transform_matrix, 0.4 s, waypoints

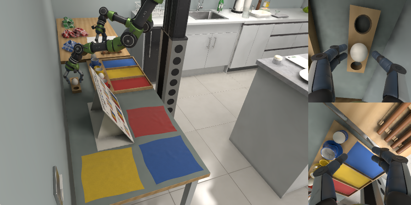R 379 -319 968, 0 0 -100, -65 -76 0, 57, tips 0 -38 146, 12 37 147, -12 36 147. L 604 43 845, 0 0 -100, 99 16 0, 58, tips 0 38 146, 12 -37 147, -12 -37 147. Base. Camera 504 1455 1685, -27 -76 -60, -96 28 8
right matrix: 0.762 -0.647 0.000 0.379 -0.647 -0.762 -0.002 -0.319 0.001 0.001 -1.000 0.968; gripper: 0.057; thumb: 0.000 -0.038 0.146; index: 0.012 0.037 0.147; middle: -0.012 0.036 0.147
left matrix: -0.160 0.987 -0.001 0.604 0.987 0.160 0.004 0.043 0.004 -0.001 -1.000 0.845; gripper: 0.058; thumb: 0.000 0.038 0.146; index: 0.012 -0.037 0.147; middle: -0.012 -0.037 0.147
base: 0.000 0.000 0.000

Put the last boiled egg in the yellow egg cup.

right matrix: 0.762 -0.647 0.000 0.379 -0.647 -0.762 -0.001 -0.319 0.001 0.001 -1.000 0.968; gripper: 0.058; middle: -0.012 0.037 0.147
left matrix: -0.160 0.987 0.001 0.603 0.987 0.160 0.003 0.044 0.003 0.001 -1.000 0.843; gripper: 0.055; thumb: 0.000 0.034 0.146; index: 0.012 -0.033 0.147; middle: -0.012 -0.033 0.147
